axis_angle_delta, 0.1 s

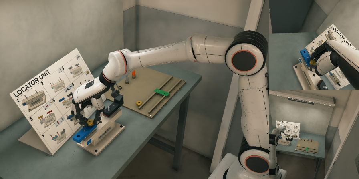R 643 224 129, 0 0 -100, 78 63 0, 19, tips 21 43 177, 34 82 178, 10 84 178, -14 61 79, -31 60 72. Camera -33 748 882, 52 -62 -58, -76 -65 0

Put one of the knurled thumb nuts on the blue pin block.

position: -0.1 0.0 0.0; rotation: 0.03 0.90 -0.43 0.1; gripper: 2.4; thumb: 0.0 -0.3 0.0; index: 0.0 0.3 0.0; middle: 0.0 0.3 0.0; ring: -0.1 0.0 0.0; little: 0.1 -0.1 0.1
